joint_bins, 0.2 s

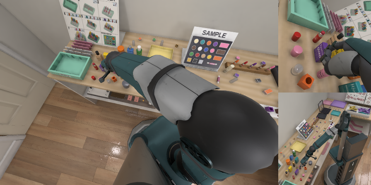R joints -90 21 104 19 0, 44 582 88, 0 0 -100, -1 100 0, 0, tips 33 78 95, 29 110 121, 5 40 64. Torso joints 480. Base. Head 52 69. Camera -25 217 606, 23 28 -93, 78 -62 0

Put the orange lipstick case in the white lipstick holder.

128 128 128 128 128 0 128 126 131 128 128 128 128 128 130 128 128 128 128 128 128
